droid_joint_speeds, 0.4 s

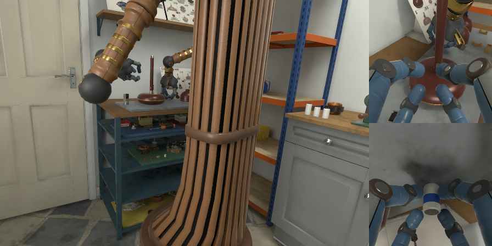R joints 55 83 -121 114 44 -79 77, 638 -365 903, 29 -35 -89, 95 -2 32, 37, tips 0 -28 179, 28 0 179, 0 29 179, -29 0 179. L joints 87 32 -106 125 79 -52 91, 562 0 1067, 31 -90 -29, -60 -42 68, 29, tips 0 24 179, 25 0 179, 0 -24 179, -24 0 179. Torso joints 441. Base. Camera -639 834 1123, 66 -71 -24, -73 -69 6

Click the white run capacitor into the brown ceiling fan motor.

[0.00, 0.00, 0.00, 0.00, 0.00, 0.00, 0.00, 0.89, 0.000, 0.017, 0.000, -0.015, 0.000, 0.001, 0.000, -0.015, 0.000, 0.016, 0.000, 0.000, 0.00, 0.00, 0.00, 0.00, 0.00, 0.00, 0.00, 0.85, 0.000, 0.000, 0.000, 0.000, 0.000, 0.000, 0.000, 0.000, 0.000, 0.000, 0.000, 0.000, 0.000, 0.000, 0.000, 0.000]
